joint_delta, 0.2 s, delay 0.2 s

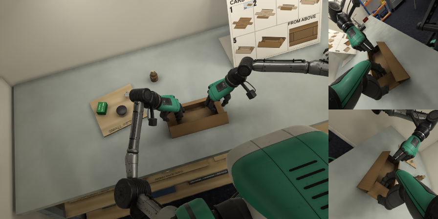R joints 109 47 -112 99 119 -49 -43, 494 -98 35, -2 -5 -100, 15 99 -5, 27, tips 15 28 123, 23 70 125, 6 70 125, -10 42 58, -22 41 53. L joints 61 28 -41 82 82 -94 -60, 526 99 36, 0 5 -100, 16 99 5, 26, tips 15 -29 123, 24 -70 126, 7 -70 126, -9 -40 62, -21 -39 56. Torso joints 229. Base. Camera -3 251 1082, 48 -12 -87, -39 -91 -10

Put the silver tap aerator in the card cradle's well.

R612639472650459489630504t500496500i500500501m500501500r500498503l501499503 L503588554576545488595508t500505501i500498500m499498499r500500502l500500502 B500500500
